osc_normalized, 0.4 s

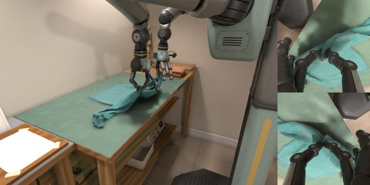R 404 -104 935, 5 5 -100, -83 56 -2, 0, tips 0 -11 146, 23 78 145, 0 5 148, -23 78 145. L 402 149 935, 4 -4 -100, 81 58 1, 0, tips 0 10 145, 23 -78 145, 0 -6 147, -23 -77 145. Base. Camera 34 819 1207, 46 -81 -36, -87 -49 -1

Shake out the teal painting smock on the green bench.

[0.093, -0.026, 0.311, 0.109, -0.082, -0.220, 1.00, 0.000, 0.000, 0.000, 0.000, 0.000, 0.000, 0.000, 0.000, 0.000, 0.000, 0.000, 0.000, 0.090, 0.016, 0.312, -0.108, -0.087, 0.226, 1.00, 0.000, 0.000, 0.000, 0.000, 0.000, 0.000, 0.000, 0.000, 0.000, 0.000, 0.000, 0.000, 0.000, 0.000, 0.000]
